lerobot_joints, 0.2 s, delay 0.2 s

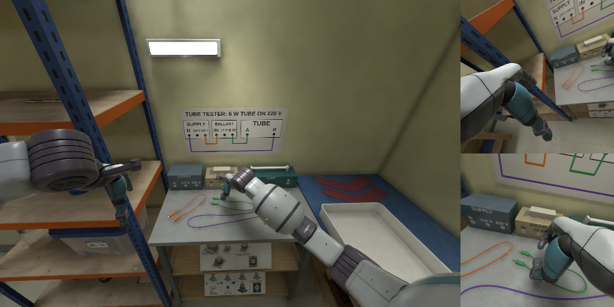R joints 36 34 -22 97 21 -66 63, 780 -285 89, 20 34 -92, 86 -51 0, 14, tips 24 33 133, 26 81 135, 9 54 93. L joints 110 48 -94 129 58 -83 83, 595 93 364, 0 0 -100, -100 0 0, 119, tips 21 14 152, 30 -130 154, 6 -130 154. Torso joints 542. Base. Head -25 31. Camera 145 -37 744, 78 -36 -51, -42 -91 0
{"right_j1.pos": 36.2, "right_j2.pos": 33.9, "right_j3.pos": -22.4, "right_j4.pos": 96.7, "right_j5.pos": 21.2, "right_j6.pos": -66.4, "right_j7.pos": 62.8, "right_grip.pos": 12, "right_thumb_x.pos": 24.0, "right_thumb_y.pos": 33.3, "right_thumb_z.pos": 133.2, "right_index_x.pos": 25.8, "right_index_y.pos": 81.1, "right_index_z.pos": 135.4, "right_middle_x.pos": 8.7, "right_middle_y.pos": 54.2, "right_middle_z.pos": 92.9, "left_j1.pos": 110.0, "left_j2.pos": 48.1, "left_j3.pos": -93.6, "left_j4.pos": 128.8, "left_j5.pos": 57.8, "left_j6.pos": -83.0, "left_j7.pos": 83.5, "left_grip.pos": 100, "left_thumb_x.pos": 21.4, "left_thumb_y.pos": 13.5, "left_thumb_z.pos": 151.9, "left_index_x.pos": 29.9, "left_index_y.pos": -129.6, "left_index_z.pos": 153.6, "left_middle_x.pos": 5.8, "left_middle_y.pos": -130.1, "left_middle_z.pos": 154.5, "t1.pos": 542.3, "forward.pos": 0.0, "left.pos": 0.0, "turn_left.pos": 0.0, "pan.pos": -24.6, "tilt.pos": 31.0}

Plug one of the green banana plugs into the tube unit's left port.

{"right_j1.pos": 34.2, "right_j2.pos": 29.4, "right_j3.pos": -23.1, "right_j4.pos": 92.0, "right_j5.pos": 15.2, "right_j6.pos": -61.0, "right_j7.pos": 66.2, "right_grip.pos": 9, "right_thumb_x.pos": 24.9, "right_thumb_y.pos": 36.9, "right_thumb_z.pos": 131.4, "right_index_x.pos": 26.8, "right_index_y.pos": 76.1, "right_index_z.pos": 133.4, "right_middle_x.pos": 8.7, "right_middle_y.pos": 54.2, "right_middle_z.pos": 89.9, "left_j1.pos": 109.9, "left_j2.pos": 48.1, "left_j3.pos": -93.6, "left_j4.pos": 128.9, "left_j5.pos": 57.8, "left_j6.pos": -83.0, "left_j7.pos": 83.5, "left_grip.pos": 100, "left_thumb_x.pos": 21.4, "left_thumb_y.pos": 13.5, "left_thumb_z.pos": 151.9, "left_index_x.pos": 29.9, "left_index_y.pos": -129.6, "left_index_z.pos": 153.6, "left_middle_x.pos": 5.8, "left_middle_y.pos": -130.1, "left_middle_z.pos": 154.5, "t1.pos": 541.7, "forward.pos": -0.1, "left.pos": 0.0, "turn_left.pos": 0.0, "pan.pos": -24.6, "tilt.pos": 31.0}
